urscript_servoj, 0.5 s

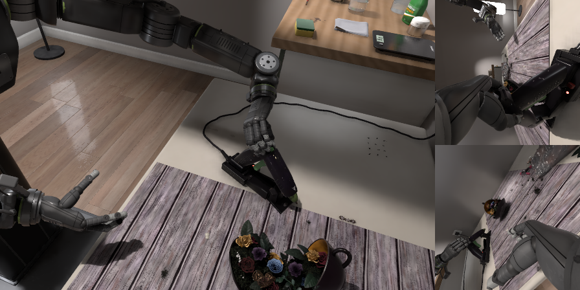R joints -7 33 -42 133 -15 -40 149, 396 -13 132, 42 91 -4, 78 -39 -49, 81, tips 13 -11 103, 18 89 104, 4 90 105, -11 90 102, -24 88 86. L joints 70 39 -79 42 146 -69 -150, 657 248 130, 62 -40 -67, 44 89 -12, 39, tips 14 -14 104, 18 -66 106, 3 -64 105, -10 -58 102, -24 -60 92. Torso joints 680. Camera 690 -278 617, -20 69 -69, 94 34 6
servoj([-0.1160, 0.5799, -0.7369, 2.3299, -0.2678, -0.6939, 2.5920]) # right
rq_move(0) # right
set_thumb([0.013, -0.011, 0.103]) # right
set_index([0.018, 0.089, 0.104]) # right
set_middle([0.004, 0.090, 0.105]) # right
set_ring([-0.011, 0.090, 0.102]) # right
set_little([-0.024, 0.088, 0.086]) # right
servoj([1.2195, 0.6873, -1.3797, 0.7330, 2.5500, -1.2008, -2.6110]) # left
rq_move(133) # left
set_thumb([0.014, -0.014, 0.104]) # left
set_index([0.018, -0.066, 0.106]) # left
set_middle([0.003, -0.064, 0.105]) # left
set_ring([-0.010, -0.058, 0.102]) # left
set_little([-0.024, -0.060, 0.092]) # left
set_torso([0.680])

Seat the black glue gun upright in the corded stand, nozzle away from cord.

servoj([-0.1169, 0.5797, -0.7366, 2.3295, -0.2691, -0.6932, 2.5923]) # right
set_thumb([0.012, -0.011, 0.103]) # right
set_middle([0.003, 0.090, 0.105]) # right
set_ring([-0.011, 0.090, 0.103]) # right
servoj([1.1685, 0.7512, -1.3077, 0.9236, 2.4104, -1.0747, -2.5320]) # left
rq_move(181) # left
set_thumb([0.017, -0.058, 0.084]) # left
set_index([0.017, -0.035, 0.096]) # left
set_middle([0.004, -0.048, 0.100]) # left
set_little([-0.023, -0.060, 0.092]) # left
